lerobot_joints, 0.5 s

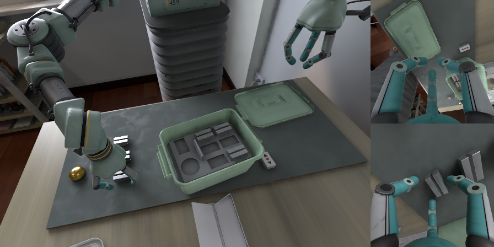R joints 79 42 -97 69 -118 87 66, 581 -340 34, 1 0 -100, -45 89 0, 62, tips 0 -39 146, 34 19 147, -34 20 147. L joints 89 42 -72 102 -138 136 16, 495 221 261, 0 0 -100, 99 12 0, 23, tips 0 20 146, 17 -10 146, -17 -10 146. Torso joints 339. Base. Camera 863 -173 554, -64 10 -76, 24 97 -7
{"right_j1.pos": 78.9, "right_j2.pos": 42.0, "right_j3.pos": -97.1, "right_j4.pos": 69.2, "right_j5.pos": -118.2, "right_j6.pos": 86.5, "right_j7.pos": 65.9, "right_grip.pos": 43, "right_thumb_x.pos": 0.0, "right_thumb_y.pos": -38.6, "right_thumb_z.pos": 146.3, "right_index_x.pos": 33.9, "right_index_y.pos": 19.1, "right_index_z.pos": 147.0, "right_middle_x.pos": -33.9, "right_middle_y.pos": 19.5, "right_middle_z.pos": 146.8, "left_j1.pos": 89.2, "left_j2.pos": 41.7, "left_j3.pos": -72.4, "left_j4.pos": 102.0, "left_j5.pos": -138.2, "left_j6.pos": 135.6, "left_j7.pos": 16.5, "left_grip.pos": 17, "left_thumb_x.pos": 0.0, "left_thumb_y.pos": 19.6, "left_thumb_z.pos": 146.4, "left_index_x.pos": 17.3, "left_index_y.pos": -9.5, "left_index_z.pos": 146.3, "left_middle_x.pos": -17.2, "left_middle_y.pos": -9.8, "left_middle_z.pos": 146.4, "t1.pos": 339.1, "forward.pos": 0.0, "left.pos": 0.0, "turn_left.pos": 0.0}

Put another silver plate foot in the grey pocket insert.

{"right_j1.pos": 78.9, "right_j2.pos": 42.0, "right_j3.pos": -97.1, "right_j4.pos": 69.2, "right_j5.pos": -118.2, "right_j6.pos": 86.5, "right_j7.pos": 65.9, "right_grip.pos": 27, "right_thumb_x.pos": 0.0, "right_thumb_y.pos": -23.2, "right_thumb_z.pos": 147.7, "right_index_x.pos": 24.6, "right_index_y.pos": 14.4, "right_index_z.pos": 146.5, "right_middle_x.pos": -24.1, "right_middle_y.pos": 13.7, "right_middle_z.pos": 148.2, "left_j1.pos": 89.2, "left_j2.pos": 41.7, "left_j3.pos": -72.4, "left_j4.pos": 102.0, "left_j5.pos": -138.2, "left_j6.pos": 135.6, "left_j7.pos": 16.5, "left_grip.pos": 16, "left_thumb_x.pos": 0.0, "left_thumb_y.pos": 19.5, "left_thumb_z.pos": 145.6, "left_index_x.pos": 17.2, "left_index_y.pos": -9.6, "left_index_z.pos": 146.3, "left_middle_x.pos": -17.2, "left_middle_y.pos": -10.0, "left_middle_z.pos": 146.4, "t1.pos": 339.2, "forward.pos": -0.1, "left.pos": 0.0, "turn_left.pos": 0.0}
